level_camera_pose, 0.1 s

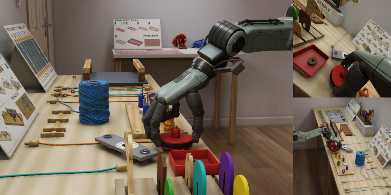R 71 286 880, 0 100 0, -98 0 -18, 72, tips 20 10 149, 31 101 150, 8 102 149, -13 49 72. Camera 318, 0 21 98, 100 -1 0
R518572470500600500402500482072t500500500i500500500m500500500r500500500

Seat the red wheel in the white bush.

R518567470500600500402500482057t501522499i499489500m500488499r500501497
